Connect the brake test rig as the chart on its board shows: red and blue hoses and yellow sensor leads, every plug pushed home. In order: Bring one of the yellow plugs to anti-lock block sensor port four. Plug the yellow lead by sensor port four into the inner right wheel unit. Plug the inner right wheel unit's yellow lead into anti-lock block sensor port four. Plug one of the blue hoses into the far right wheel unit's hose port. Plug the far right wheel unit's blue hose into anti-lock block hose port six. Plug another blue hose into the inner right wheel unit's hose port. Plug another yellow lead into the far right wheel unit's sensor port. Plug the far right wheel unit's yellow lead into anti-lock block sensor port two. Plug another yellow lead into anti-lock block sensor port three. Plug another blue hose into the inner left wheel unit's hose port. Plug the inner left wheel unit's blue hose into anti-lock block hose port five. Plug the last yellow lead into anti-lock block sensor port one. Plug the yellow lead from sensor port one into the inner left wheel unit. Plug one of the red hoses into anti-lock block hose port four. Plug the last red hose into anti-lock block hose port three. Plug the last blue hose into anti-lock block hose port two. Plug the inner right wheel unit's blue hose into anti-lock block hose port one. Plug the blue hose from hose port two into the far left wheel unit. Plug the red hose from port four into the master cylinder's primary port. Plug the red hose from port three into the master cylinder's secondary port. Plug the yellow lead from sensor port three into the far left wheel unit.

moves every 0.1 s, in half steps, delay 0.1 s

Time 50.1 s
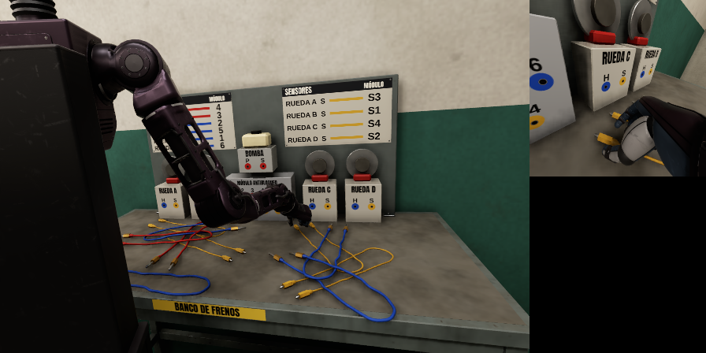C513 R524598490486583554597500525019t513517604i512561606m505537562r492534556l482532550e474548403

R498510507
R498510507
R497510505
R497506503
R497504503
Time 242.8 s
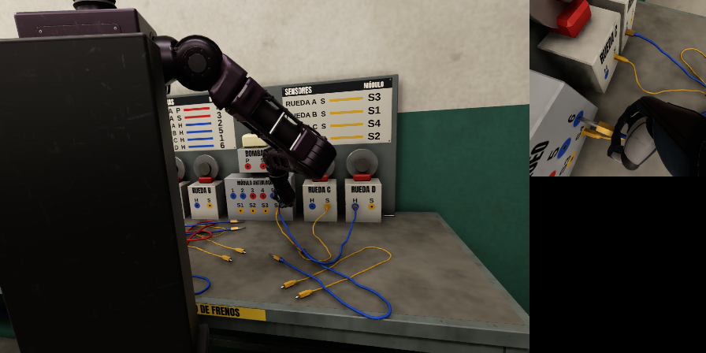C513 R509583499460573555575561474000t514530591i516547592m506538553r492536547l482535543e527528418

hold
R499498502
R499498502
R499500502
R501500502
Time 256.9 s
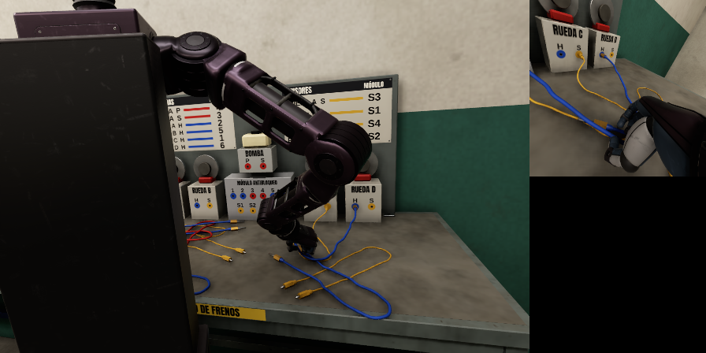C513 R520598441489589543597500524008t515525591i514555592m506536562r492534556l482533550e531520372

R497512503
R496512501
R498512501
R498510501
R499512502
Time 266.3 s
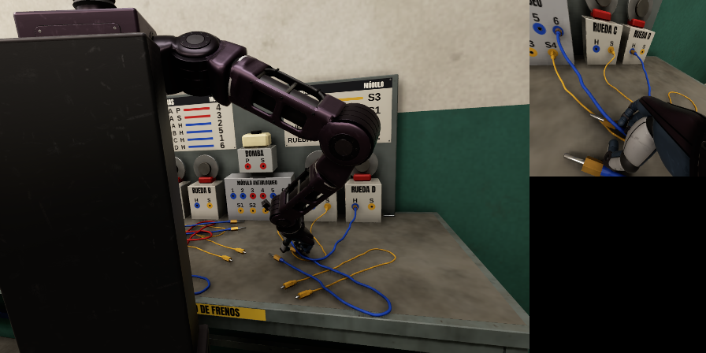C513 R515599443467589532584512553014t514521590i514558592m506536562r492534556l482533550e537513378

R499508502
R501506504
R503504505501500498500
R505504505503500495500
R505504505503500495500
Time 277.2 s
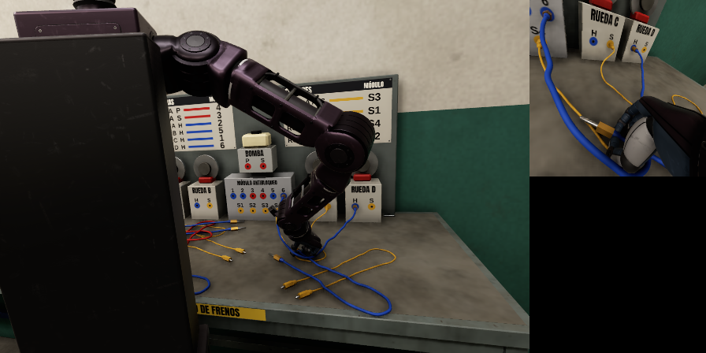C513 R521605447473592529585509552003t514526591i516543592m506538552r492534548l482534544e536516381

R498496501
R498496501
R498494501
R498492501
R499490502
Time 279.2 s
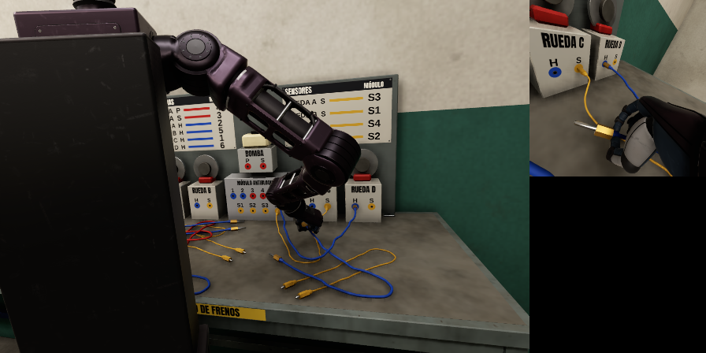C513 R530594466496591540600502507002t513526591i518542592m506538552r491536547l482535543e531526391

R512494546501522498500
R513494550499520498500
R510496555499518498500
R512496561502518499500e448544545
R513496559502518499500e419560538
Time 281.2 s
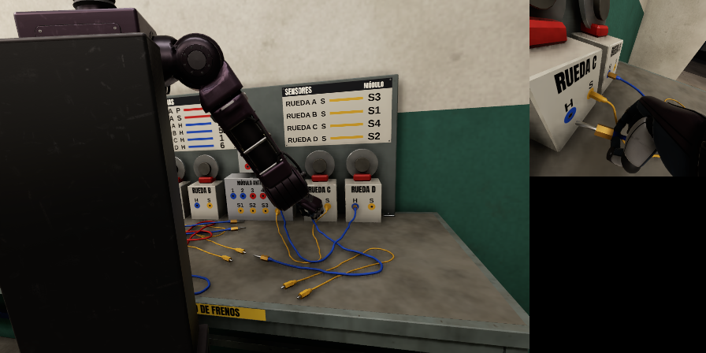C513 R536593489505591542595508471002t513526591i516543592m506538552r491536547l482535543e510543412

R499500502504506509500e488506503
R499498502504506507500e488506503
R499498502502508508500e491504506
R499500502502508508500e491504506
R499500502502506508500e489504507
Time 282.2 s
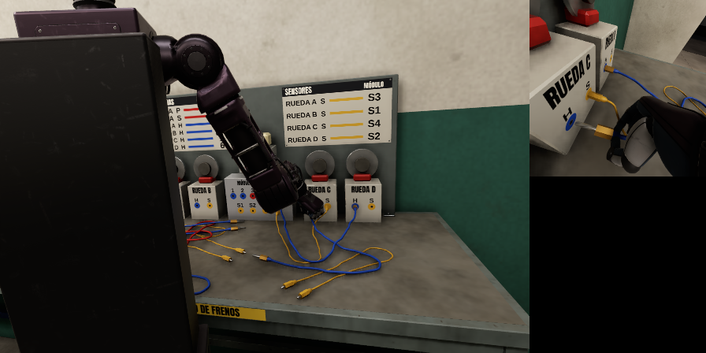C513 R536593491498589546590522462002t513526591i516543592m506538552r491536547l482535543e504545414

hold
hold
R498498501501500502500
R499498502501500504500
R499498504501500504500
R499498504
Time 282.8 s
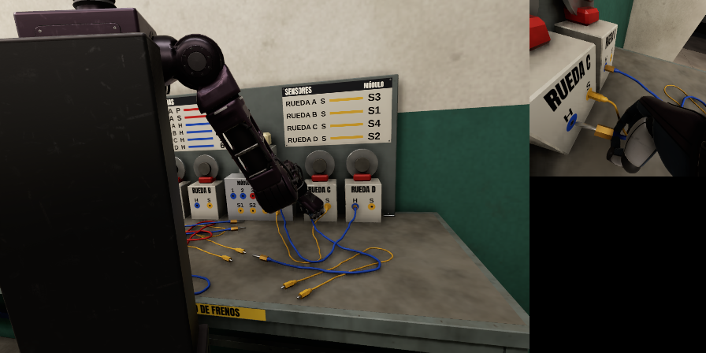C513 R536593491496588547589524462002t513526591i516543592m506538552r491536547l482535543e504545414

R499498504
hold
R499500502
R499500502
R499500502
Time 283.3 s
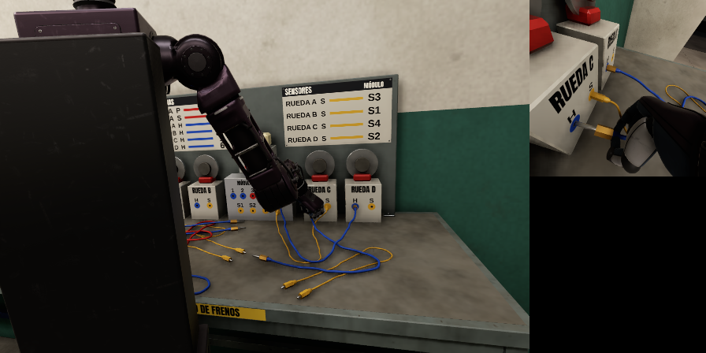C513 R536593493496588547589525462002t513526591i516543592m506538552r491536547l482535543e504545415

R499500502
R499498502
R499498504
R501498504
R501498504
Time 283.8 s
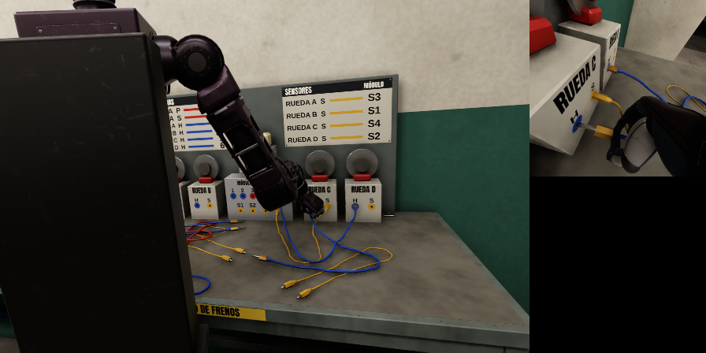C513 R536593493496588547589524462002t513526591i516543592m506538552r491536547l482535543e504545416

R499498504
hold
R499498502
R499498502
R501498504
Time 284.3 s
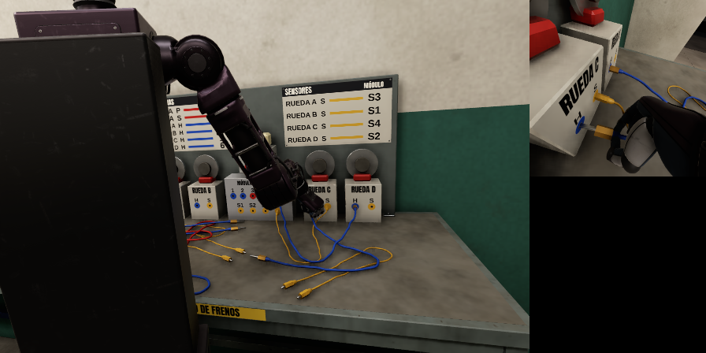C513 R537593494496588547589525462002t513526591i516543592m506538552r491536547l482535543e504545417

R499500504
R499498504
R499498504
R500498506t503509496i502491494
R500500508t503510495i502490493
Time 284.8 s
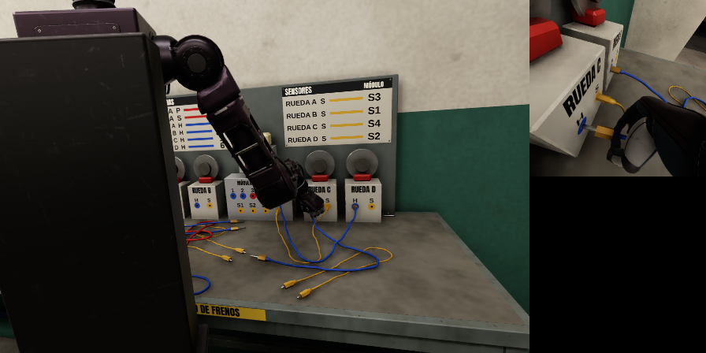C513 R537593495496588547589524462002t513526591i516543592m506538552r491536547l482535543e504544418

R498500501t503511495i502488492
Rt504512495i503488492
Rt503512495
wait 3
R499500504t503514493i503486490
R498500509t504516492i504485489
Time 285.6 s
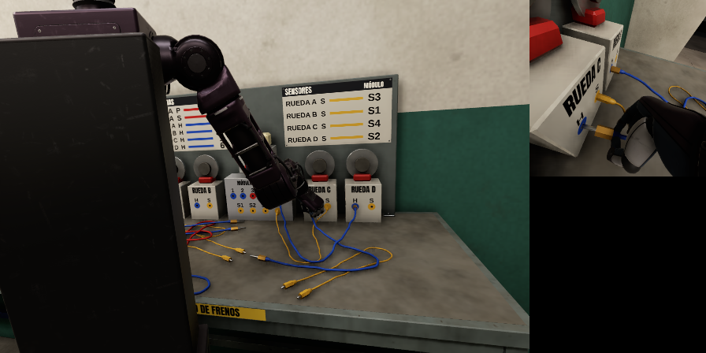C513 R537593495496588547589524462001t512526591i516542592m506538552r491536547l482535543e504545418

Ri504485488
Rt504516492
hold
hold
hold
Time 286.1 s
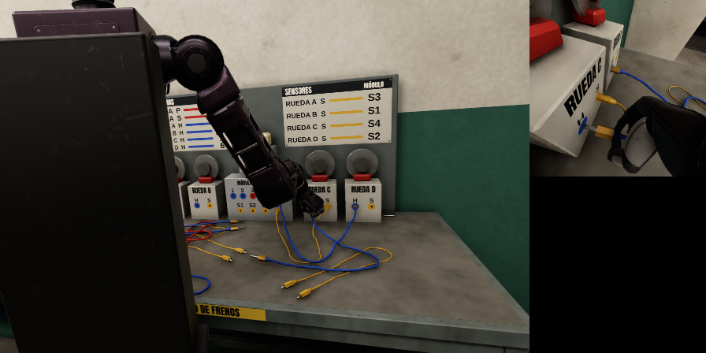C513 R537593495496588547589524462001t512527590i516542591m506538552r491536547l482535543e504544419

R501498510
R502498514
hold
R499500513
hold
hold
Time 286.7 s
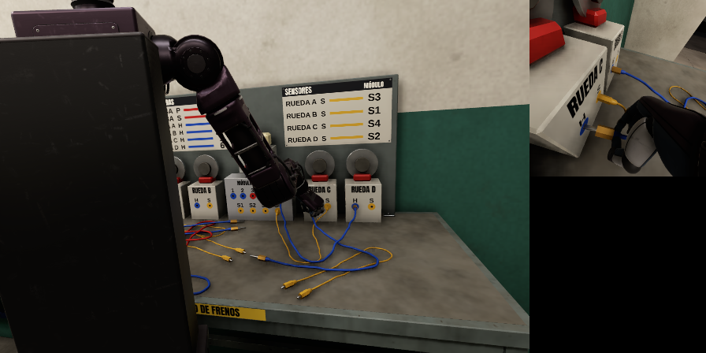C513 R537593496496588547589524462001t512527590i516542591m506538552r491536547l482535543e504544420

hold
R500498516
R501498520
hold
R502502514
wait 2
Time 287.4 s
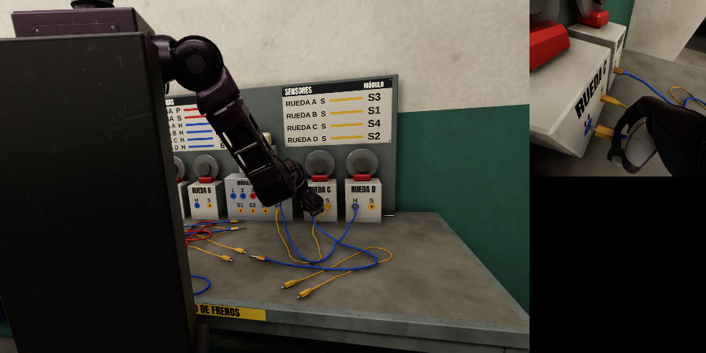C513 R537593497496588547589524462001t512527590i516542591m506538552r491536547l482535543e504544421

hold
R502500516
R501498518
hold
R501498518
hold
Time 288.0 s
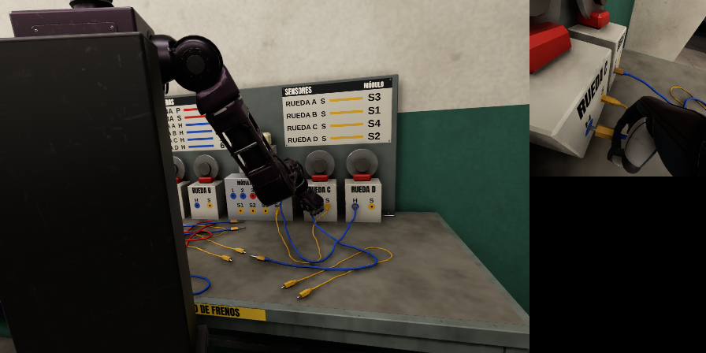C513 R537592498496588547589524462001t512527590i516542591m506538552r491536547l482535543e504544422

hold
hold
R500498516
R500498516
R500498515
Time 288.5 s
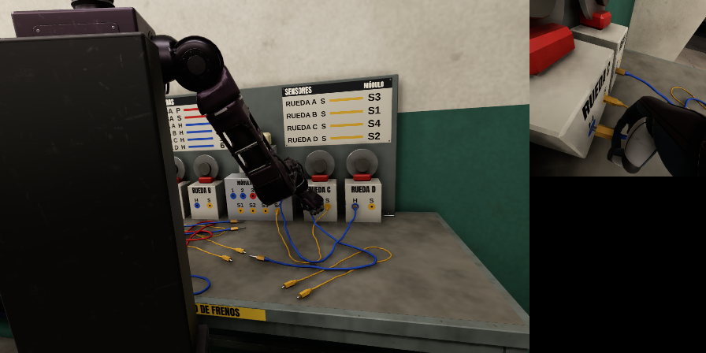C513 R537592499496588547589524462001t512527590i516542591m506538552r491536547l482535543e504543423

R499498513
hold
hold
hold
R499498513
R500498515
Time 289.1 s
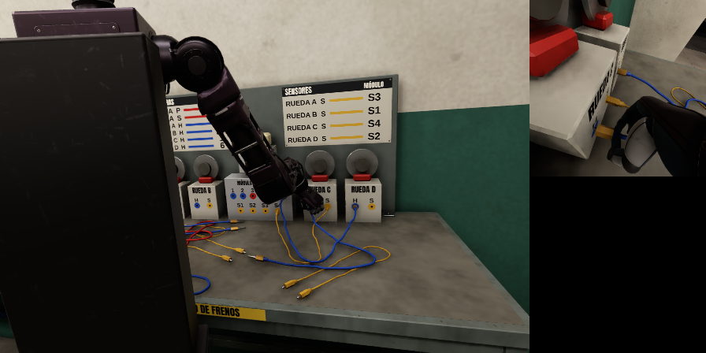C513 R538592500496588547589524462001t512527590i516542591m506538552r491536547l482535543e503543423

hold
hold
hold
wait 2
R499498513
R498498515
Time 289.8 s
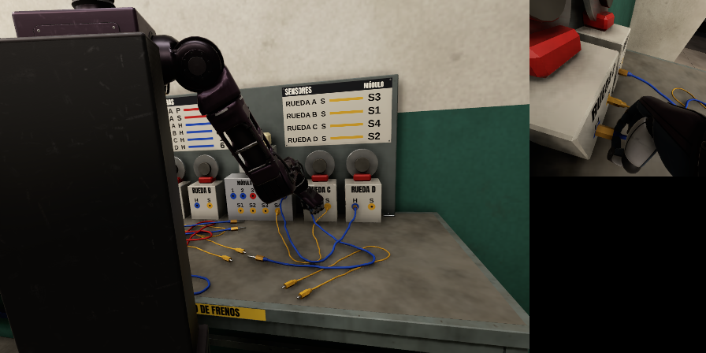C513 R538592500496588547589524462001t512527590i516542591m506538552r491536547l482535543e503543424

hold
hold
R500498515
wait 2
R499498511
R498498507
R496498501
R495500497
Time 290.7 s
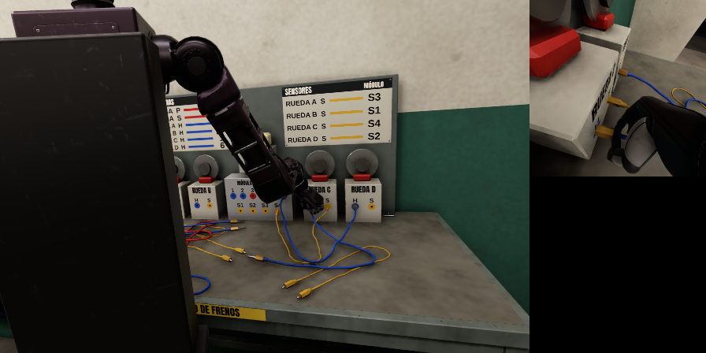C513 R538592500496588547589524462001t512527590i516542591m506538552r491536547l482535543e503543424

R495500495
R494498493
R496498493t503512495i502488493
R496498493t503513494i503487492
Rt503515492i503486490
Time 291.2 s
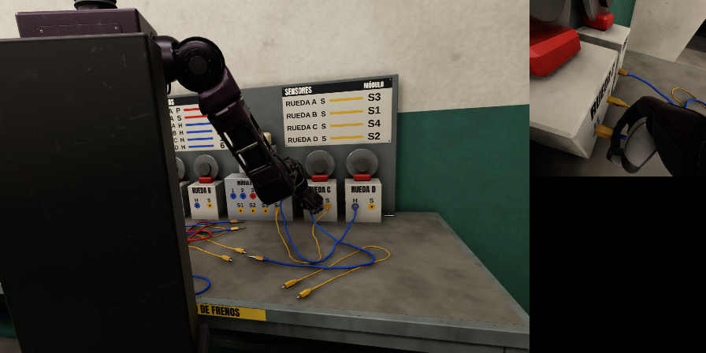C513 R537592500496588547589525462001t513526591i516542591m506538552r491536547l482535543e503543423

Rt503517491i503484488
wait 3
R497500497t503516492i503487490m500499501l500500501
R498500499t502508496i501498496m500499504r500499503
Rt501499500i499511499m499499507r501498507l500499504
Rt501495500i498515500m499501507r500499505l501498504
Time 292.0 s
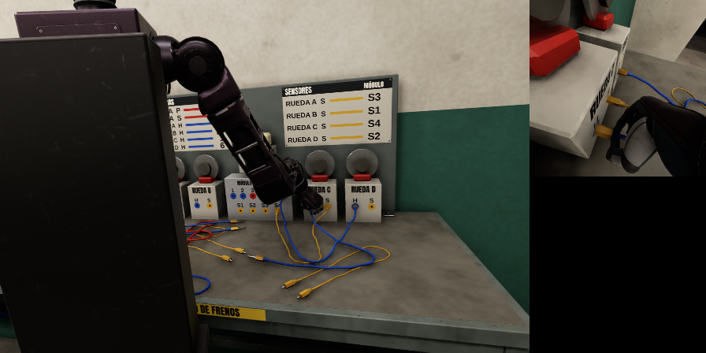C513 R537592500496588547589524462001t514526591i517543591m506537555r491535549l481535544e503543423

Rt500494500i497515500m500500505l500499503
Rt500495500i498508501m500500504r500500502
R500498500t500499500i499502500l500500501
Ri500499500l500500502
Rr500500502l501499503
hold
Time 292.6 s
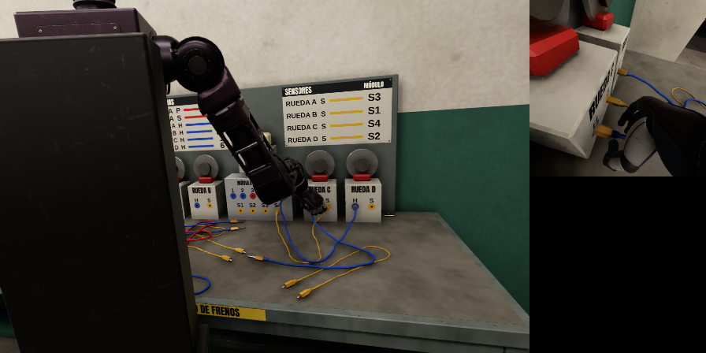C513 R537592500496588547589524462014t514521591i514558591m505537562r492534554l482534548e503543423

hold
R499498496
hold
hold
hold
R499484496
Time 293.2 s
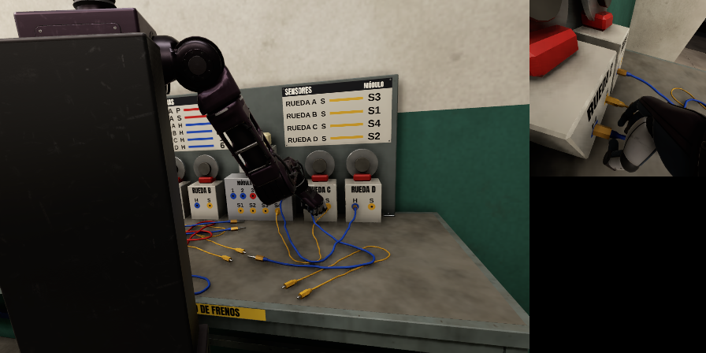C513 R538592499496588547589524462013t514521591i514558591m505537562r492534556l482533550e503543423

R499464496504498499500e452520504
R499462480502494499500e409534501
R493466458499486498500e419532482
R492468444498476494500e455526456
R494470437500470492500
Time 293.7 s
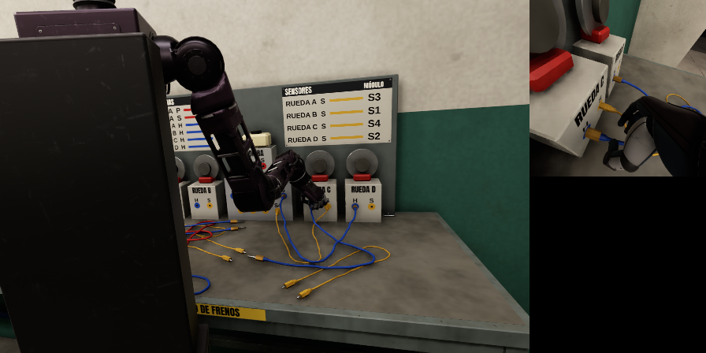C513 R537584494493588547592524469013t514521591i514558591m505537562r492534556l482533550e492548421

R492476436500466494500
R487480435502464493500
R487486435502462493500
R487494435502464493500
R491496440501464496500
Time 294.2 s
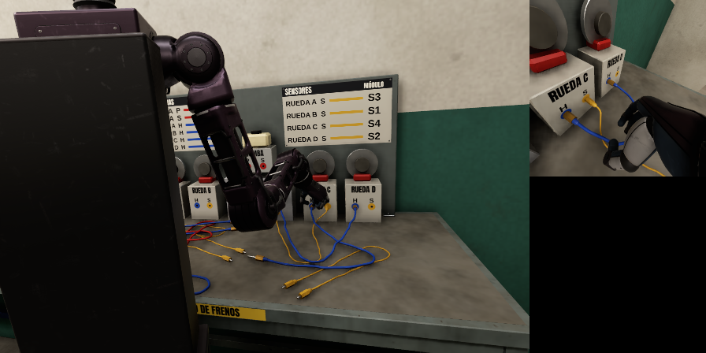C513 R535580478484588545598518498013t514521591i514558591m505537562r492534556l482533550e492552401

R491500442501464498500
R494500444503462497500
R496500445503464497500
R498500445501464496500
R498502447501464496500e539454421
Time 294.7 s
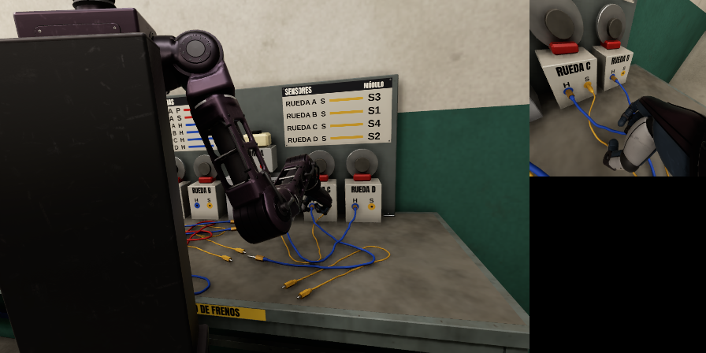C513 R534579463474588540594515529013t514521591i514558591m505537562r492534556l482533550e497547379

R498502447501464498500
R498502447503464497500
R497502447503464497500
R495502448501464498500
R493500450501462498500
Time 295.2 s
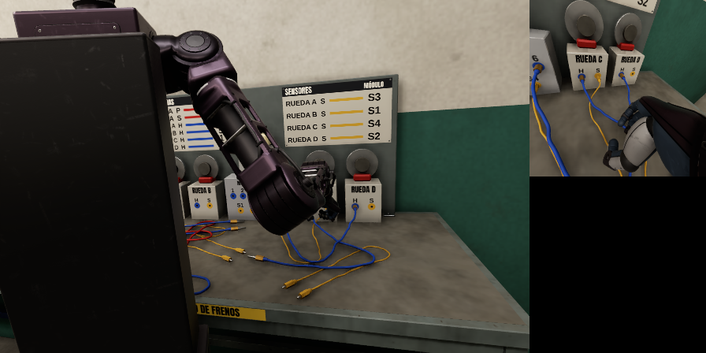C513 R534580449465588531581511558013t514521591i514558591m505537562r492534556l482533550e506534360

R494502454501462496500
R492502454503464495500
R490500455501464498500e535436474
R488500455501464498500e528446480
R489502457503464497500e521456486
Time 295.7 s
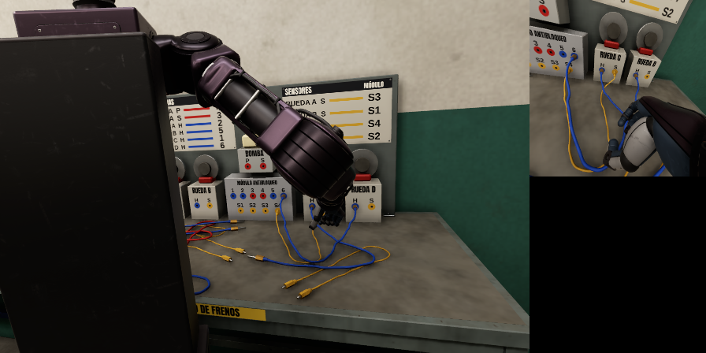C513 R532580437460589520558508581013t514521591i514558591m505537562r492534556l482533550e516517350

R489506457504464499500e511468487
R486506456502464499500e495488487
R485506458502464499500e480508489
R485506458504462499500e473522491
R485508460504462499500e472528495
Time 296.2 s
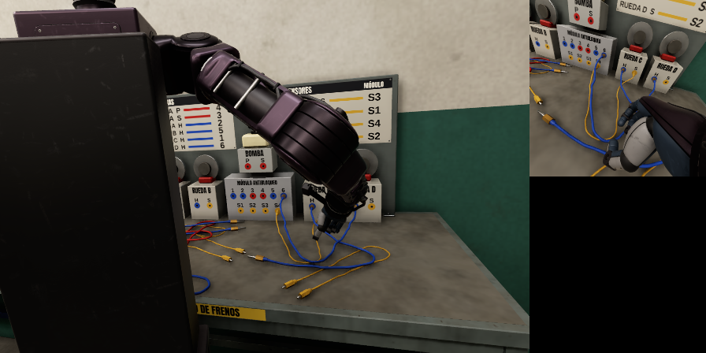C513 R530582426456589509531505595013t514521591i514558591m505537562r492534556l482533550e517511346

R487512460504462499500e479524499
R487512460502462499500e491514504
R488512462502462499500e500506506
R486514462502464499500e505502505
R486514462504464499500e508500506
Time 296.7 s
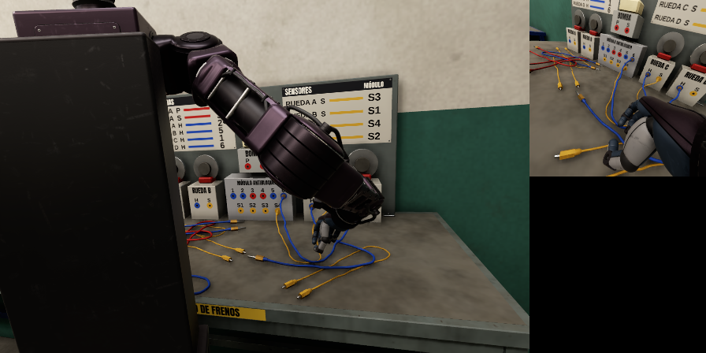C513 R527584416455589499502502600013t514521591i514558591m505537562r492534556l482533550e512516346

R486516462502464499500
R488518462500462500500
R488522462500462500500
R490526461500462500500
R491526467500468500500
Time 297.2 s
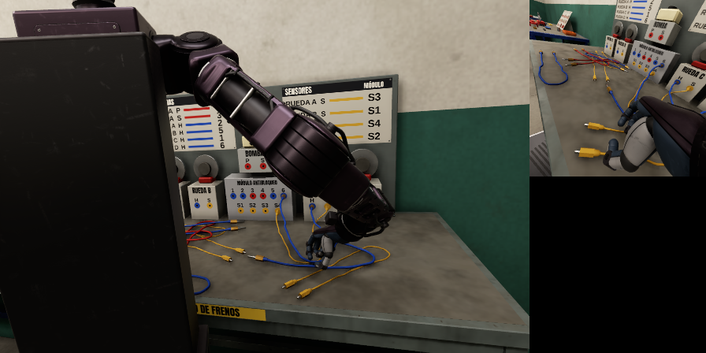C513 R524590405458590486467500594013t514521591i514558591m505537562r492534556l482533550e514516348

R493522475498474501500
R495514487498484501500
R497506495
R498502499499498498500
R498500501
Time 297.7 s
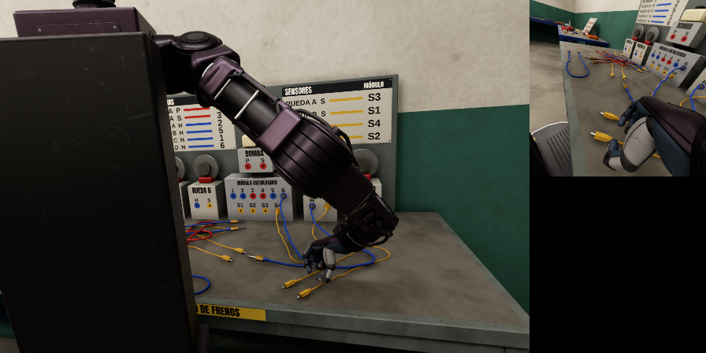C513 R523594400461589479452500588013t514521591i514558591m505537562r492534556l482533550e516517350

hold
hold
hold
R497500505
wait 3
R497502503500498500500
R495506503500496500500
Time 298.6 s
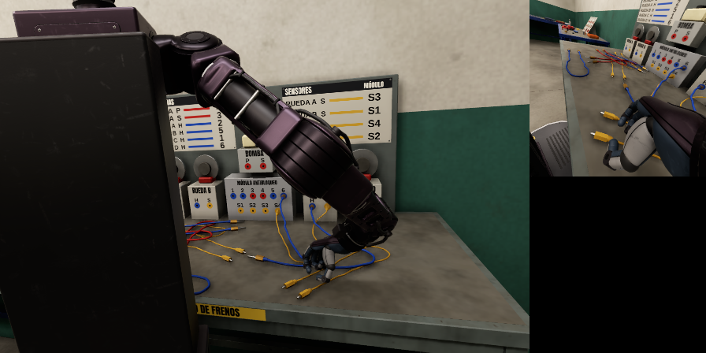C513 R523594400461590479452500588013t514521591i514558591m505537562r492534556l482533550e516517350

R495510503500494500500
R495510503500494500500
R493510504500492500500
R493510504498492501500
R493512504498492501500
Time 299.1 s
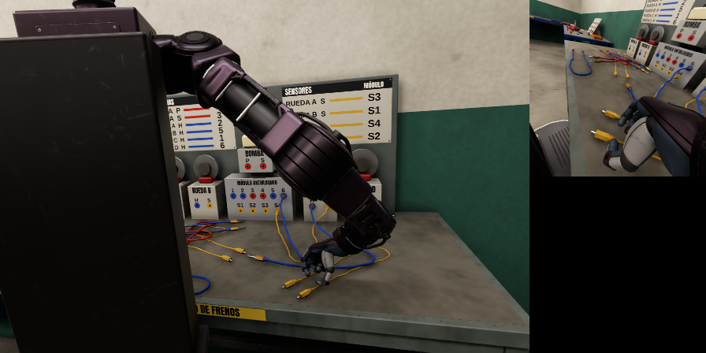C513 R522596401462590477448500585013t514521591i514558591m505537562r492534556l482533550e517519352

R493512504499494498500
R493512504499494498500
R492510502500494500500
R492510502500492500500
R492510502500492500500
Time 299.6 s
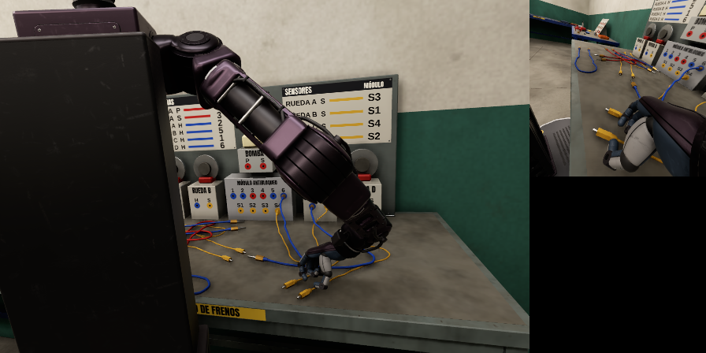C513 R521599401464589474443500582013t514521591i514558591m505537562r492534556l482533550e517521355

R493510504500492500500e511500512
R495510503e513498511
R497512503e513498511
R497512503e509500510
R497510503
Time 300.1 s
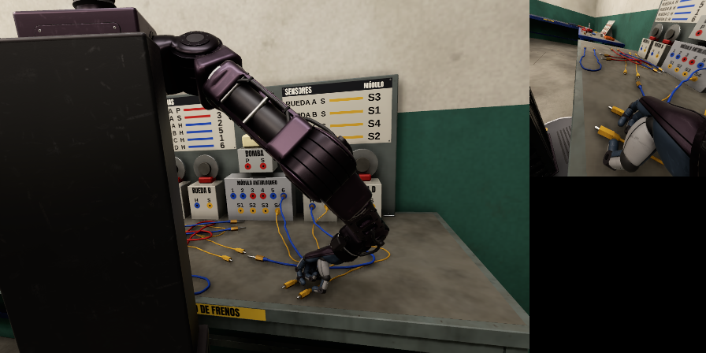C513 R520602402465589473439500579013t514521591i514558591m505537562r492534556l482533550e519521357

R497508503
R499508502
R498508501
R498506501
R497504503
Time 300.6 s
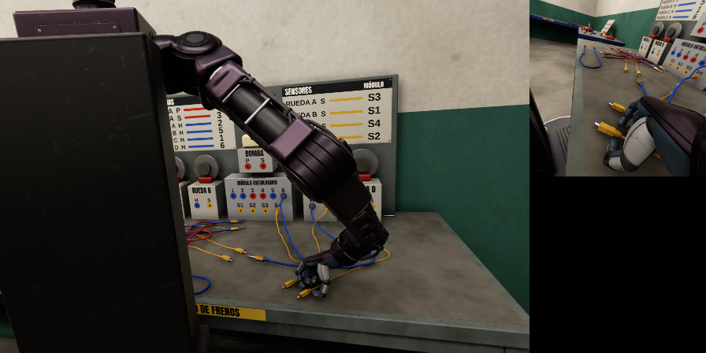C513 R520605402465589473439500579013t514521591i514558591m505537562r492534556l482533550e520522359

R497504503
hold
R498498501
hold
hold
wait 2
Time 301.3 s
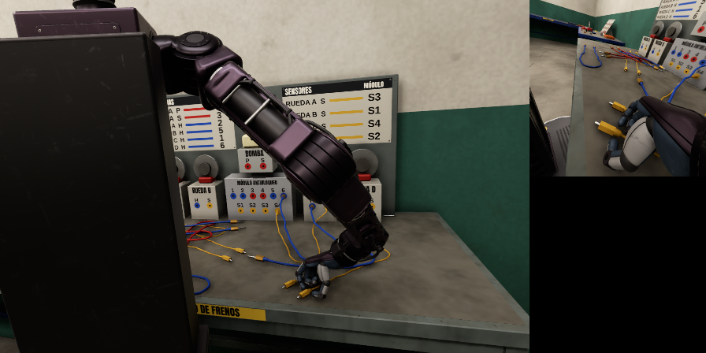C513 R520605402465590473439500579013t514521591i514557591m505537562r492534556l482533550e520522359

hold
Rt500504500i500495500
hold
Rt500504500
Ri501495500
Rt500502500i501495500
Rt500497500
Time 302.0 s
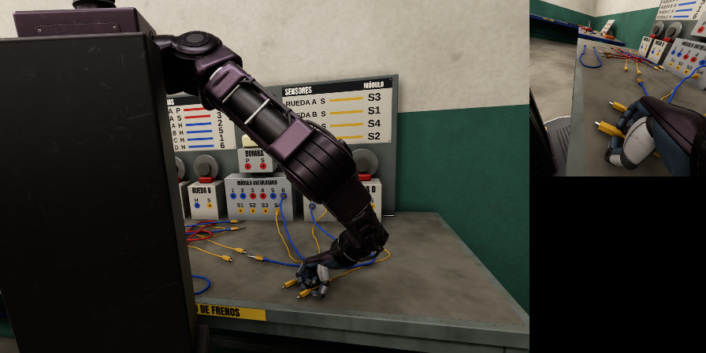C513 R520605402465590473439500579007t515525591i515552592m505537562r492534556l482533550e520522359

Ri500495500
Ri500495500
R497500503i500495500
Rt500501500i500499500
Rt500506498i501496497m500500499r500500499l500500499
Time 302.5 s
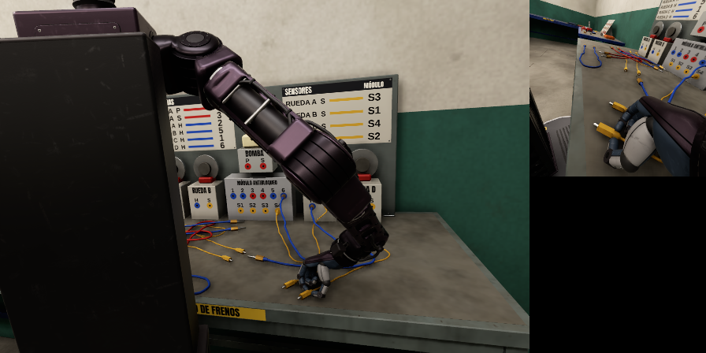C513 R520605402465590473439500579006t515523591i516545592m505537562r492534556l482533550e520522359

R498500501t501511496i502493495m500500497r500500497l500500498
Rt500506498i501495497
R498502501t501506498i500495498m500500497l501500498
Rt501505498m500500497r500500498l501500498
Rt501506498i500494497r500500498
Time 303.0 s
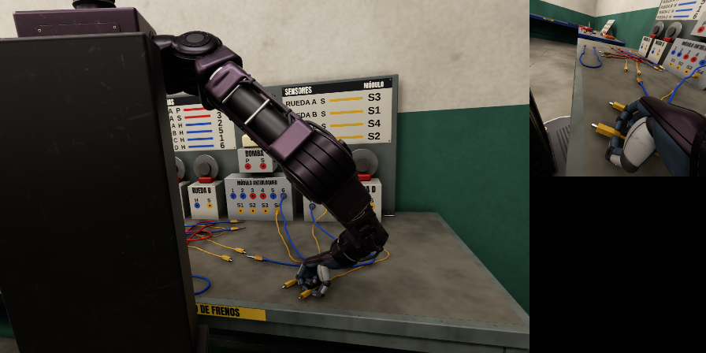C513 R520605402465590473439500579002t515526590i517545591m505537559r492534553l482533548e520522359

Rt501507497i502493496m500500497r500500498l500500498
Rt501508497i502492495r500500498l500500498
Rt501509496i502490494m500500498r500500498
Rt501511495i500489493m500500498r500500498l500500498
Rt501512495i502489493m500500498r500500498
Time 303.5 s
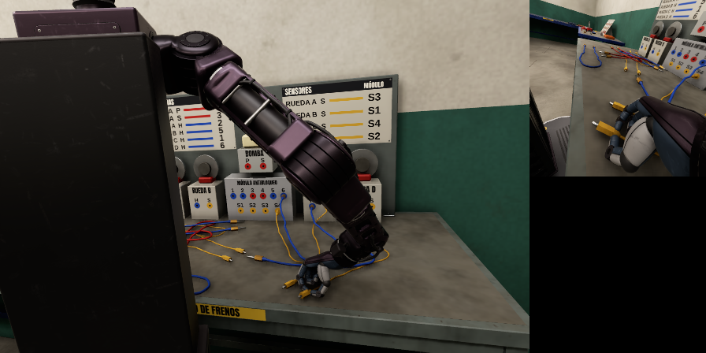C513 R520605402465590473439500579002t515527590i516544591m505537556r492534550l483533545e520522359

Rm500500498r500501498l500501499
Rm500501498l500501499
hold
hold
Rt501512494r499501499l500501499
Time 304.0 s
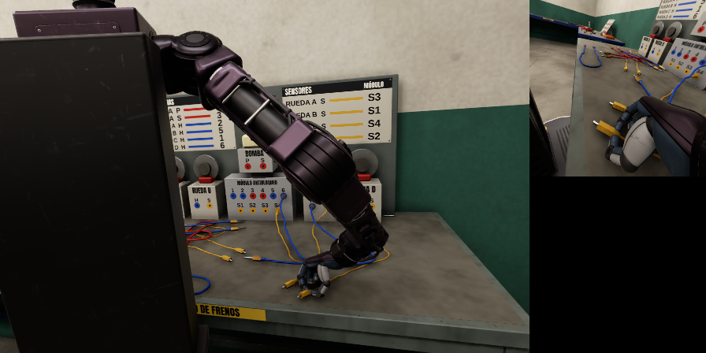C513 R520605402465590473439500579002t515527590i516544591m505538552r492535548l482534543e520522359

hold
hold
R499500502
Re485514500
Re475524498
R496500501
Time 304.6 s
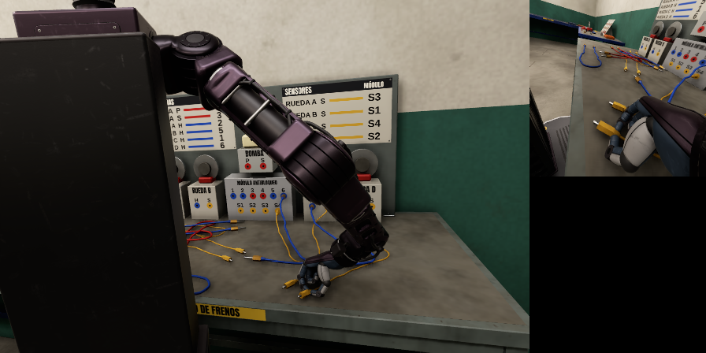C513 R520605402465590473439500579002t515527590i516544591m505538552r491536547l482535543e519523359

hold
hold
R498498501
R498496501
hold
